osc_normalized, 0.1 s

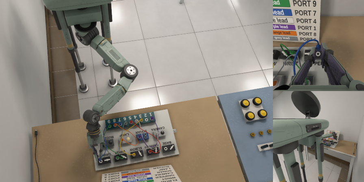R 942 -71 116, 73 -3 -68, -5 -100 -1, 13. Base. Camera 1181 9 1533, -38 14 -92, 24 97 6

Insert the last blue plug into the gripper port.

[0.004, 0.003, -0.075, -0.007, 0.000, 0.000, 1.00, 0.000, 0.000, 0.000]
